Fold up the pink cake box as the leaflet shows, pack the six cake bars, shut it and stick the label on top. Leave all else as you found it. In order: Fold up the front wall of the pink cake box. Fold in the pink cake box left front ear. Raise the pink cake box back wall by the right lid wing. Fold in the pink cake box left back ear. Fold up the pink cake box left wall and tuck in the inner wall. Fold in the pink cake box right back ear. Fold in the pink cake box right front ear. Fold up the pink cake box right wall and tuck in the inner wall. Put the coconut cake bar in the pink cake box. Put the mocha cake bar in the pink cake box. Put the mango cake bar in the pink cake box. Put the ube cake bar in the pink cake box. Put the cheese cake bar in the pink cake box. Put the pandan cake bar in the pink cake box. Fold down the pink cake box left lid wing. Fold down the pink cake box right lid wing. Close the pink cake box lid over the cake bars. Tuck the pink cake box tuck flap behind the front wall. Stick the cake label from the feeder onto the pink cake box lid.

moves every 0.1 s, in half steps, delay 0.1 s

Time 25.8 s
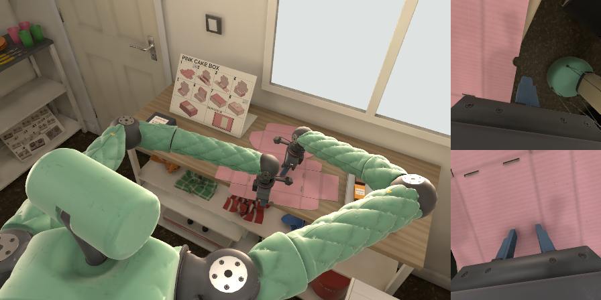C545 R556784499476597507526499597040e616683387 L531784454500600499474499403000e409700468

L501522504
L502510511502500499500
L504500517
L503488512
L501480504
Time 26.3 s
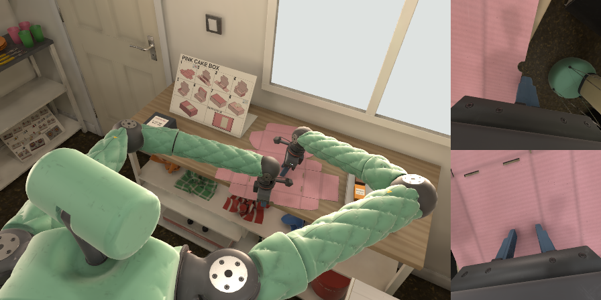C545 R556784499476597507526499597040e616683387 L532785456500600500475500403000e410701467

L498474501
L498472504e507484500
L499468506508500497500
L500466507517500496500
L502468513526500492500
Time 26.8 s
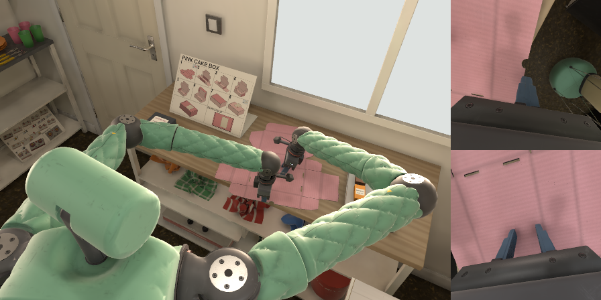C545 R556784499476597507526499597040e616683387 L533778458502600508475508404000e409695468

L504470521532500491500
L506478527538500489500
L507484532542500487500
L506490537537500480500
L504492545526498473500e476498507
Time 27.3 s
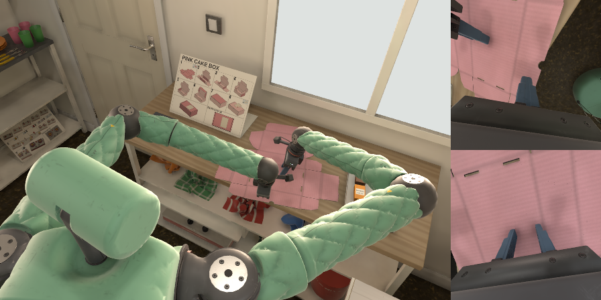C545 R556784499475597507526499597040e616683387 L534774466513592538478540411000e409686469

L498494552506498472500
L495494554491500472500
L495502551488502474500
L498510544489502481500
L503518537490502485500
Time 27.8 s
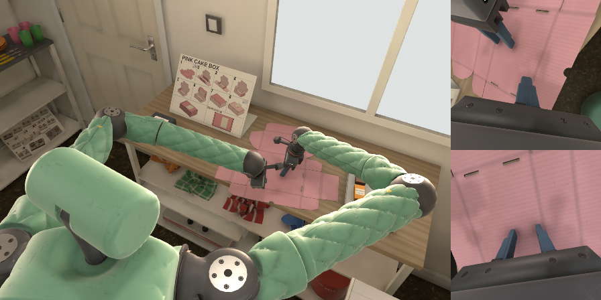C545 R556784499476597507526499597040e616683387 L534775479533588535487541410000e395693472

L504524531493502490500
L503530522494502494500e502528496
L502530518
L501526509
L499522503
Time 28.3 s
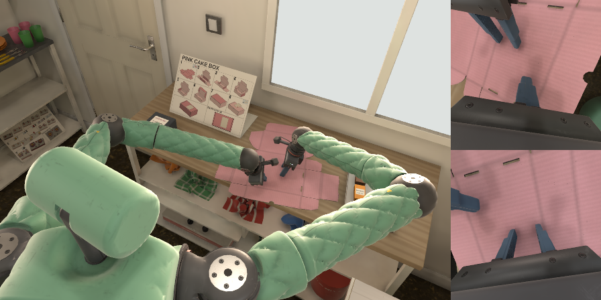C545 R556784499475597507526499597040e616683387 L535783485537588531488537408000e393699471

L500510500500500500500
hold
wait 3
L498498497
L487470484
L476442468
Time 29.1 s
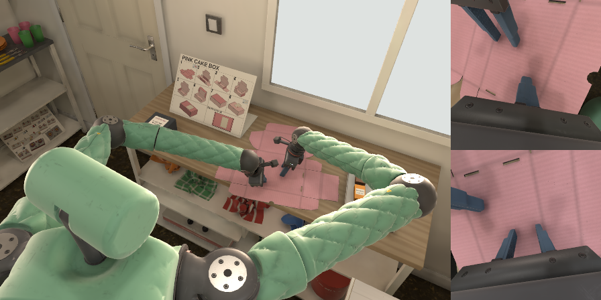C545 R556784499475597507526499597040e616683387 L535781484537588531488537408000e392699471

L465438451e474466508
L458460441e477476506
L451486444
L445502450
L460506472
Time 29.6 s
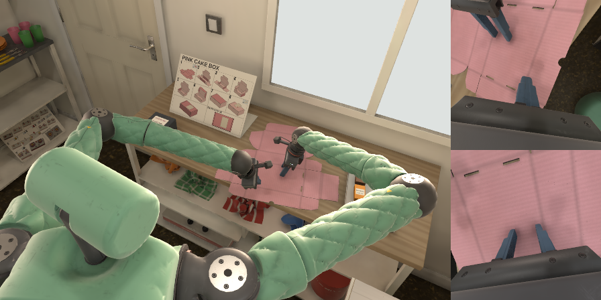C545 R556784499476597507526499597040e616683387 L523773471537587531488538408000e382694473

hold
hold
hold
hold
hold
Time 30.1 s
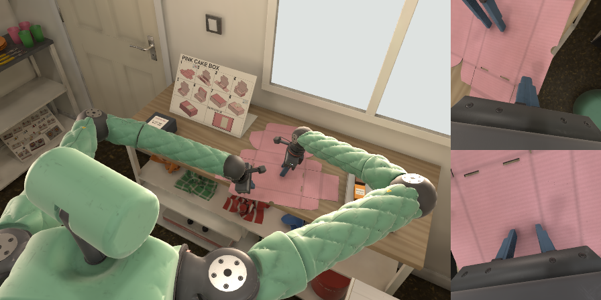C545 R556784499475597507526499597040e616683387 L522774470537588531488537408000e381694473

L504504488492502510500
L512510475485504517500
L518512469483504521500
L518514469484502523500
L516514470484504523500
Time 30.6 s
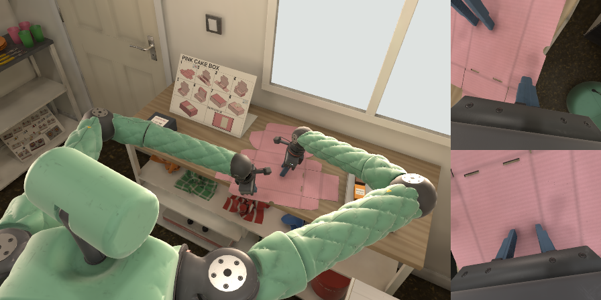C545 R556784499475597507526499597040e616683387 L525777464524595520482524405000e391693472

L515514468486504522500
L513514470484504520500
L515516468483504521500e560510486
L515516468484502523500e564510484
L516516470486502522500
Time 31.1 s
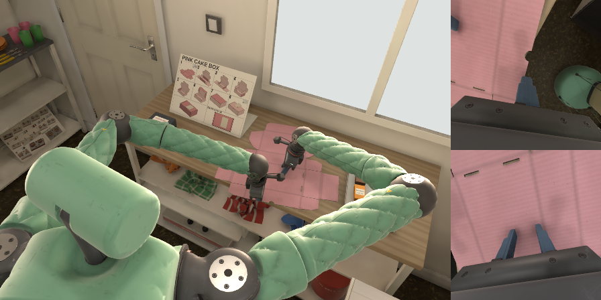C545 R556784499476597507526499597040e616683387 L529781457508600506476507403000e406694470

L509520482492502513500
L501520497
L500512514
L503500522500500500500
L504488514
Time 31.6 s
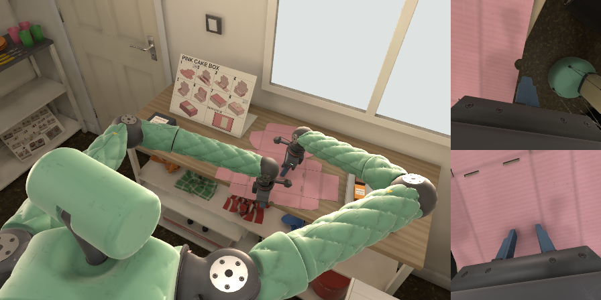C545 R556784499476597507526499597040e616683387 L531786456500600500474500403000e410697468

L503480505
L502474503
R497516495 L501472504
L500468507508500497500
L502462511517500493500
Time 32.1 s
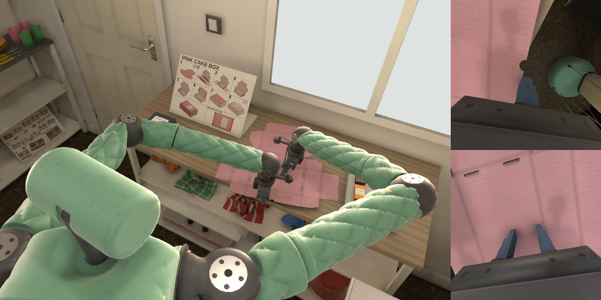C545 R556784499476597507526499597040e616683387 L532781458499600500475500403000e410694468

L504460517528500491500e510460501
L506464523534500490500e512454499
L509474528540500488500e519454497
L509482535543500486500
L506490542537500480500
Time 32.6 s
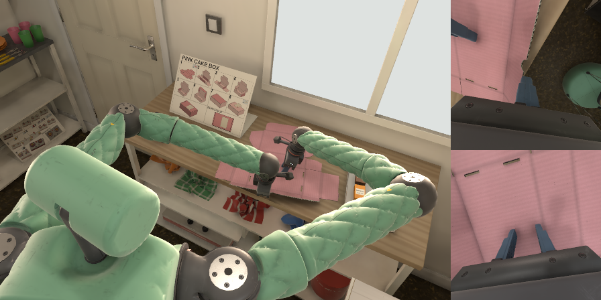C545 R556784499476597508526499597040e615683387 L534774463508595531476532408000e411682469

L503494551527498472500
L496496555509498470500
L496496555493500471500
L495504558488500474500e445544510
L496512555491500479500e458540506
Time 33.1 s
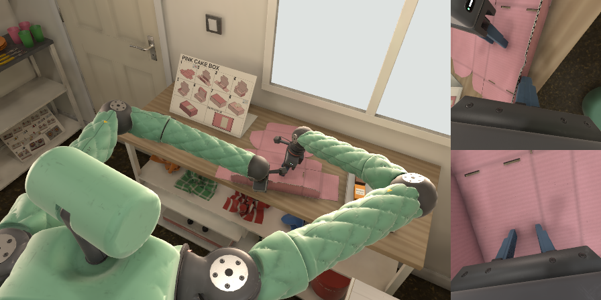C545 R556784499476597508526499596040e616683387 L535773475528588537485542411000e399686472

L499520546493500486500e475538502
L500526536493500490500e487540499
L499530524494500494500e501534497
L501534519
L497538514498500501500
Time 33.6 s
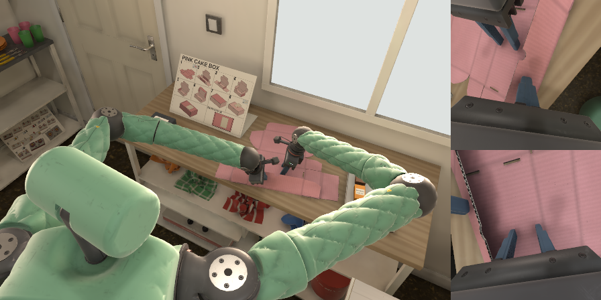C545 R556784499476597508526499597039e616683387 L535778484538587531488538408000e394692472

L499544513
L498544511
L497542509
hold
hold
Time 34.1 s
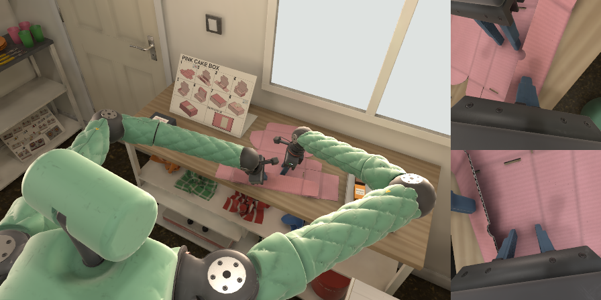C545 R556784499476597508526499597039e615684387 L536779485538587532488539409000e394694472

hold
L495530503
L484498491
L473466474
L463454455e473472506
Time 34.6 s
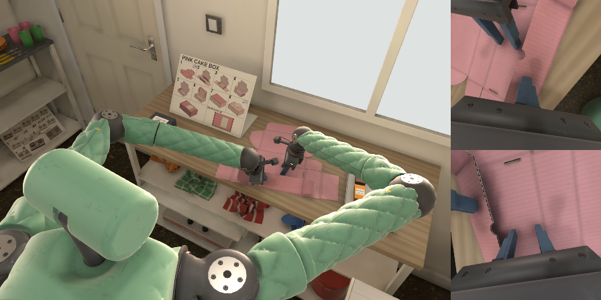C545 R556784499475597507526499597039e616683387 L534777483538587531488538408000e392692472

L456458441e474474505
L447484442e464492504
L444502448e462502504
L460508469
L484500487
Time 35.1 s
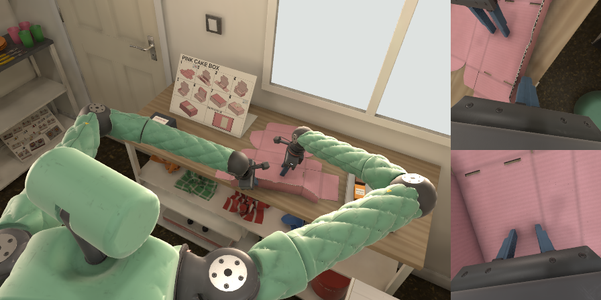C545 R556784499476597507526499597039e616683387 L522773471537588531488537408000e382688473

hold
hold
L526494514504500499500
L549492530506500498500
L553496539
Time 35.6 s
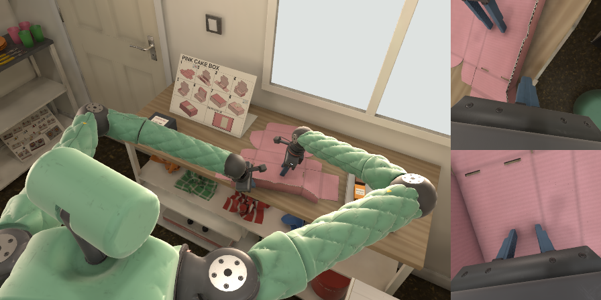C545 R556784499476597508526499597039e616683386 L527773474538587532488539409000e387689473

L539504544502500499500
L528512542
L522520541e530516495
L517526532e527522494
L512530526497502499500e520528494
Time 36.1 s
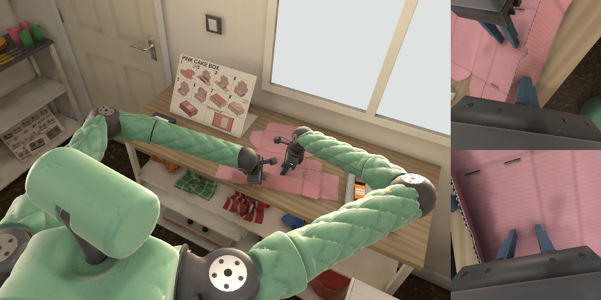C545 R556784499476597508526499597039e616683387 L535777485537587533488540409000e394691472

L506534516496502501500
L502538511496502501500
L503544508
L502548506
L499544503
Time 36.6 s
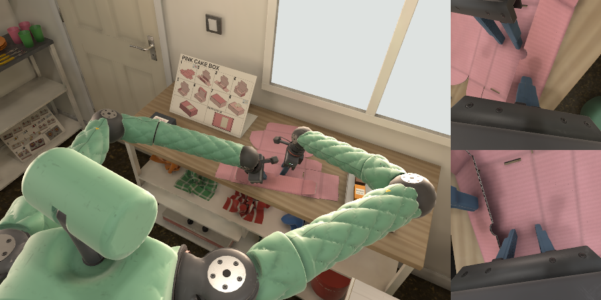C545 R556784499476597508526499597039e615683387 L535780487538587531487538408000e395694472

hold
hold
L498530497
L489498491
L478464478e482476505
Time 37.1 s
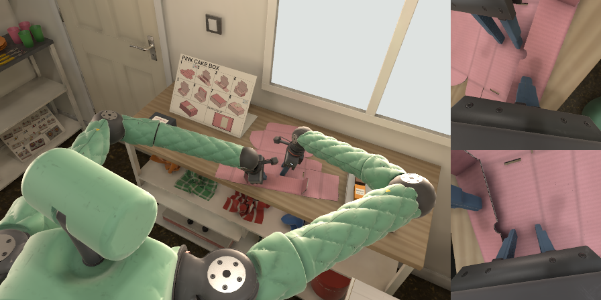C545 R556784499475597508526499597039e615683387 L535780487538587531487538409000e394694472

L463450459e471466507
L452454443
L442478438
L440496446
L459504467
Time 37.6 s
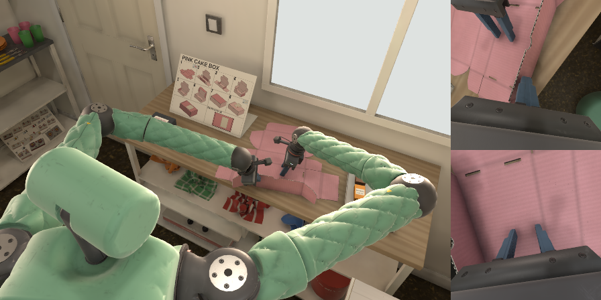C545 R556784499475597507526499597039e616683387 L523773474538588530487537408000e382688473

L484502487
hold
hold
hold
hold
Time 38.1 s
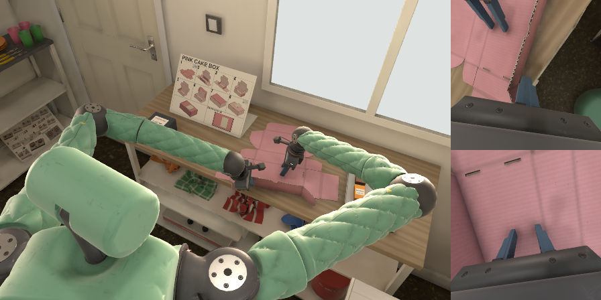C545 R556784499475597508526499597039e616683387 L521773472537588530487537408000e381689473

L496498498
hold
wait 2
L479504490485488496500
L460510483469476489500e451538499
L450514485462472487500
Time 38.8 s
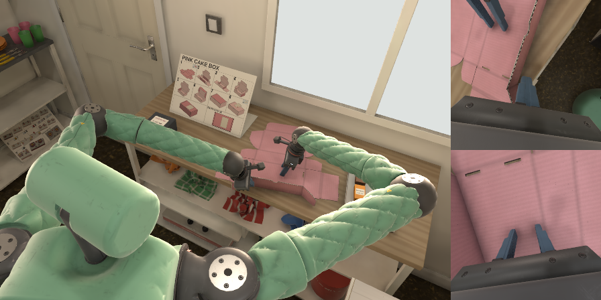C545 R556784499475597508526499597039e616683387 L517774471538589524496527404000e375692473

L450514493462472487500
L452516500463472488500
L456514513463472488500
L459508529473470492500
L467498548483468499500e475514495
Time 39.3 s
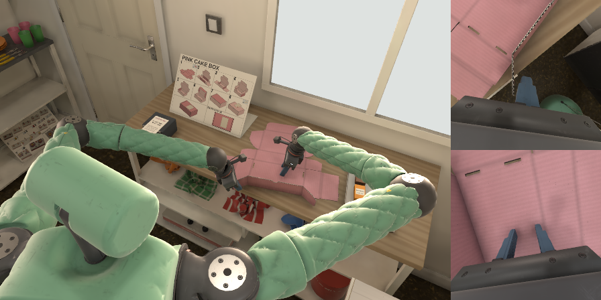C545 R556784499476597508526499597039e616683386 L507778472544590507520497402000e358703471

L483490557488466503500
L499488560488466503500
L515490555488466503500e534500504
L529490551489466502500
L544490538489466502500
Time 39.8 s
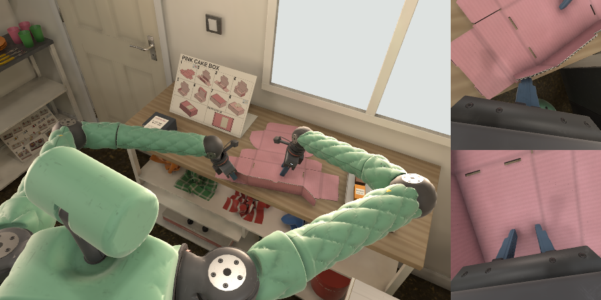C545 R556784499475597508526499597039e616683386 L506776487540591508550486414000e362702472

L554494527489466502500
L561496512491466504500
L563496497491466504500e583508498
L559496480488466503500e579508496
L551498468489466502500e568512493
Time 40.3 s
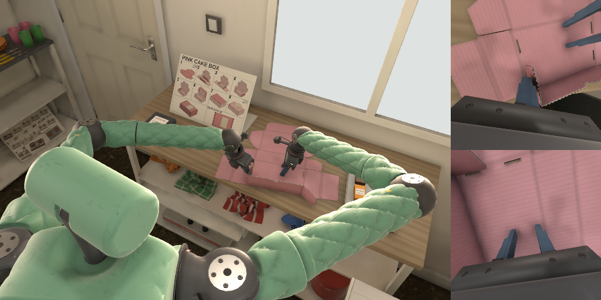C545 R556784499475597508526499597039e616683386 L522776490533594510576480439000e380704472

L541502453489466502500e562516492
L528504445489468502500e548518492
L515502461493480500500e530514495
L501500490497492499500
L481498525
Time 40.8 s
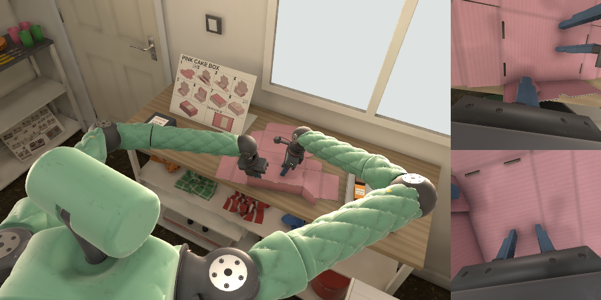C545 R556784499476597507526499597039e616683387 L529776482530595510588477459000e388705471

L458496552
L436494555
R497512495 L429490538500502500514e447498504
R498486494 L449470522503510501513e464484504
R504460495500504500496 L477448513504520502526e486472504
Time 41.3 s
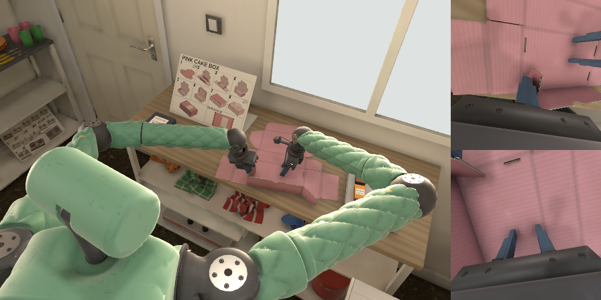C545 R556784499476597507526499597039e616683386 L517775492530595510588477458000e375703472

R531448506498522497500 L496434505507538503500e503466505
R556456516495542496490 L505436504509556503520
R572464522492552496500 L522444504511566502500
R574466525489554495495e491486518 L543458500511568502513
R572474532489552495500 L558478493511566502500
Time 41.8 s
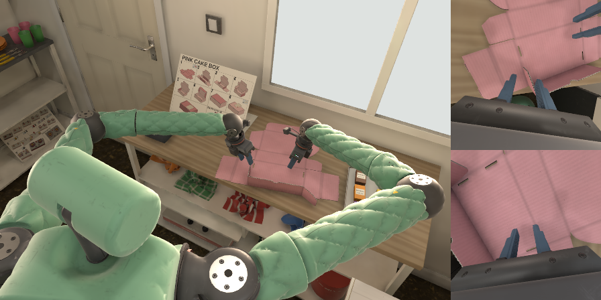C545 R570773504482598509558503581025e617678383 L520760495530595502555485418052e379695473

R568482537492552496495 L561492491513566501512
R565490543494554494500 L560508489513566501500e584516490
R560494547491552494495 L553520489514566503513e580514487
R556496552491552494500 L537538490514566503500e572528486
R553498554491552494495 L520552494511562502513e557542484
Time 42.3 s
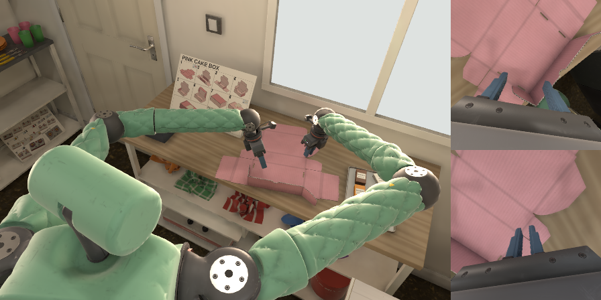C545 R586771515489599508587506549015e613677391 L534762493528596496504495400077e396697471

R553498554493554493500 L509560496508548502500e545544485
R554502553493552493500 L505560497506528501500e539540486
R557506549491552494500 L501560497503512501500
R553514547491552494490 L499560498502504499500
R544534538494552494500e439536581 L499544498
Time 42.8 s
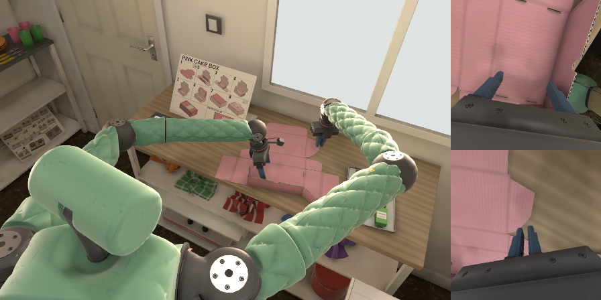C545 R602773530497600503600503502000e604678406 L537779493524597492474499404090e401706469

R536550529494550494500 L501528497
R519532514497530495500 L501516497
R503512501498512497500 L499520496
R501498497 L499522496
hold
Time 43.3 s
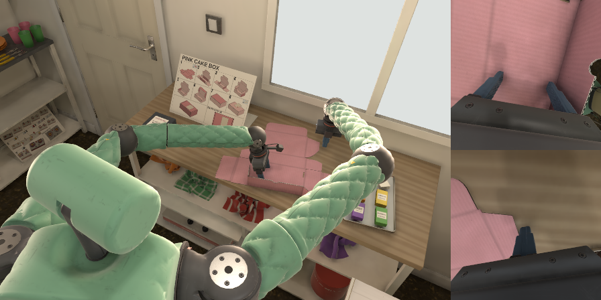C545 R608781535500600499596499473000e597682414 L537784493525597493473500404090e402708468

hold
hold
hold
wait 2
R501496497
hold
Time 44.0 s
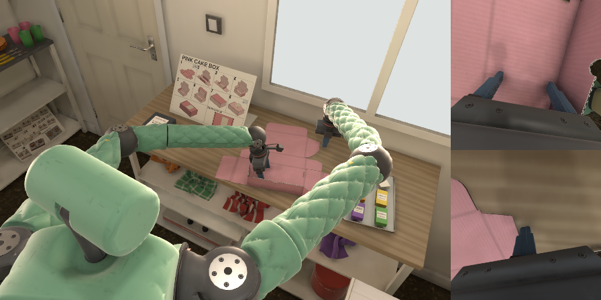C545 R608781535501600499596499473000e597683414 L537784493525597493473500404090e402708468

hold
hold
R495506503500498500500
R491514508500496500500
R487518506
R489512502
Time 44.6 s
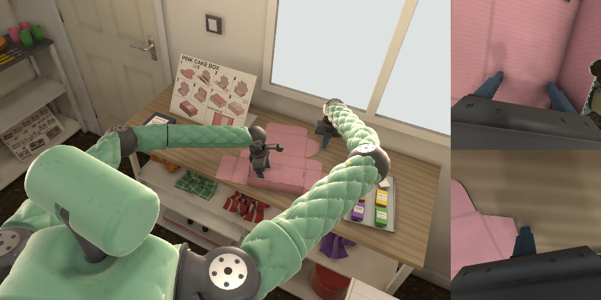C545 R607784536500600499597499475000e595685416 L537784493525597493473500404090e402708468

R488506501
R487500502
R484500501
R482500502
R482500502
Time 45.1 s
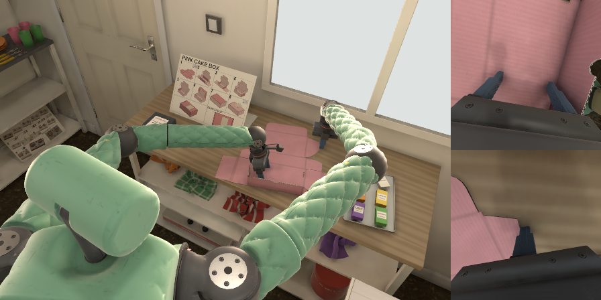C545 R606785537501600499597499475000e595685417 L537784493524597493473500404090e402708468

R482498502
R481494503
R481486503
R479476502
R479468502
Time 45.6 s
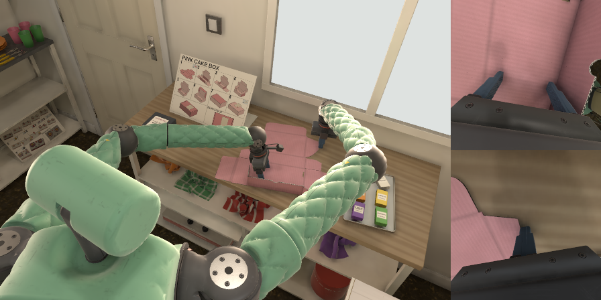C545 R604784538502600499597498474000e595684417 L537784493524597493474500403090e402707468

R474466501e484496516
R471464500e483494518
R465466502
R459468503
R456476505
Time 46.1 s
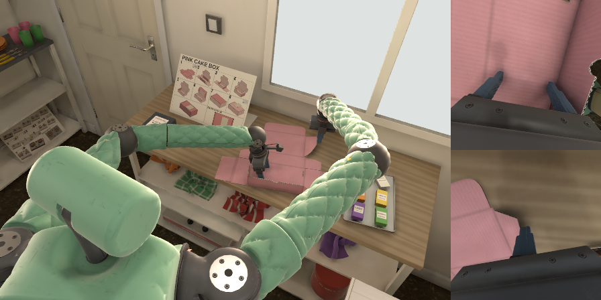C545 R600775539502600500597498474000e595679417 L537784493524597493475500403090e402708468

R457484504
R476486499499498503500
R499484491499498503514
R518482488499500503508
R526478488501500504538
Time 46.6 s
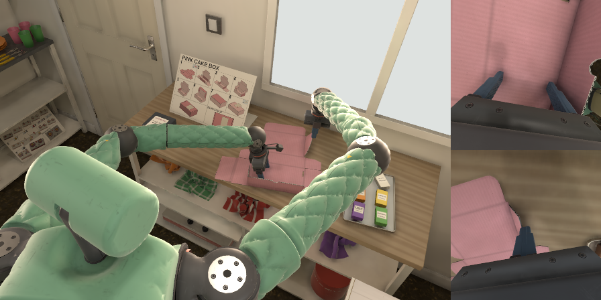C545 R596770539501600500597499475000e596677416 L537784493525597493475500403090e402708468

R521490491504500521500e499526503
R508504494509500539540e502548499
R501520497513500549540e500568500
R497526499514500546540e493574504
R497518499510500529525
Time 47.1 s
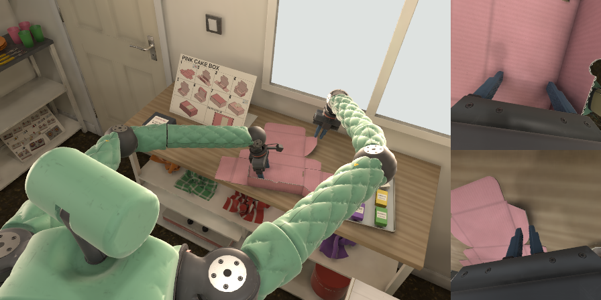C545 R599772538469595508592532476044e600686411 L537784493524597493475500403090e402708468

R494506499503500512500
hold
hold
R499496498
hold
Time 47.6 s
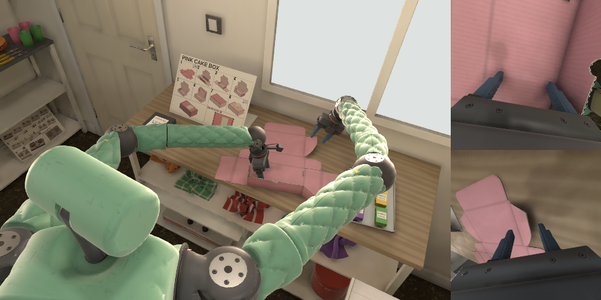C545 R599773539464593509590537477050e600688411 L537784493524597493475500403090e402708468

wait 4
R496498498
hold
hold
hold
R489512505506498520500
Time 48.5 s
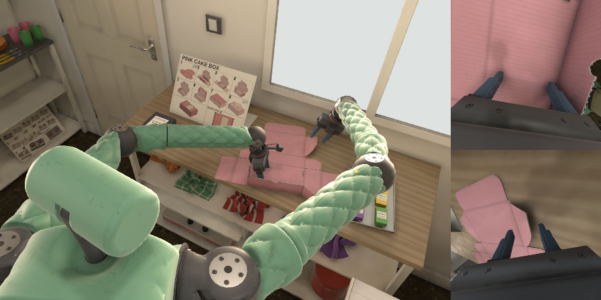C545 R599773539464593509590537477050e600688411 L537784493524597493475500403090e402708468

R481526511511496538500
R475524509511496538500
R473504506508498531500
R475488502506500523500
R481480501505500518500
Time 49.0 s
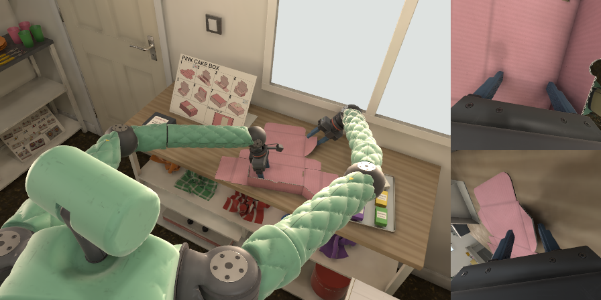C545 R593777541439578514576563482050e596700413 L537784493524597493475500403090e402708468

R483478499505500518500
R481482501505500518492
R483490499511500509500e488516508
R488494496517500501472e504508492
R499492491521500498500e511510483
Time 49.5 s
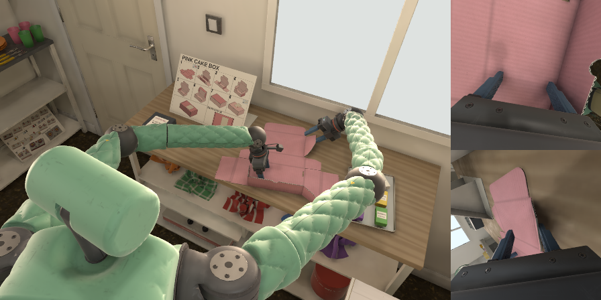C545 R590774541431569521569572490023e599702409 L537784493524597493475500403090e402708468

R505490489523498502480
R507484488524494508500
R505478489524488511497e489542502
R503474486522478514500e473546520
R496468483522470514500e463548534
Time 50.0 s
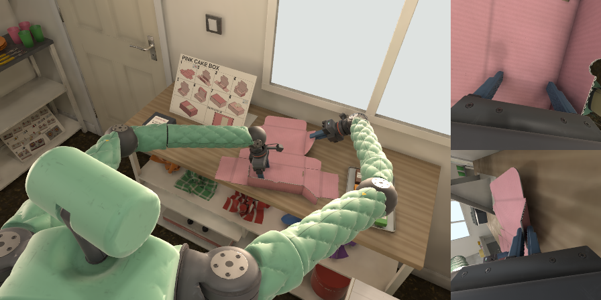C545 R592770538425560527564576509008e603707403 L537784493524597493475500403090e402708468

R494462480523462513500
R492456474527456511500
R488454472532454508496
R490452466535452506497
R485454459540450502504
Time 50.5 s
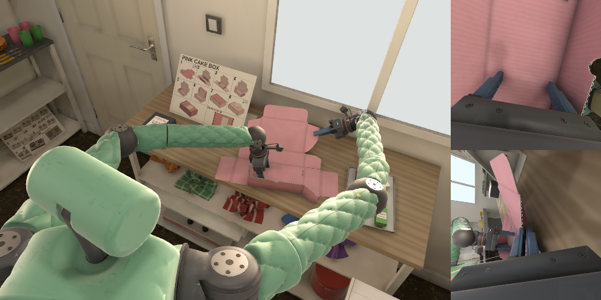C545 R593760532414549511547573550004e599710407 L537784493524597494475500403090e402708468

R482452455544450497500
R484454451546452493500e502484503
R483458449547452491500
R481464446548452490500
R478470445547456491500
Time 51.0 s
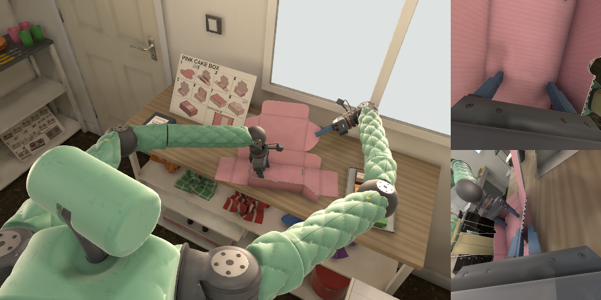C545 R590749519416554495521540589010e606705399 L537784493524597494475500403090e402708468

R475476445543462488500
R473482446540466488500
R474488450532476491500e522494461
R473492456526488495500
R472494468517504496508
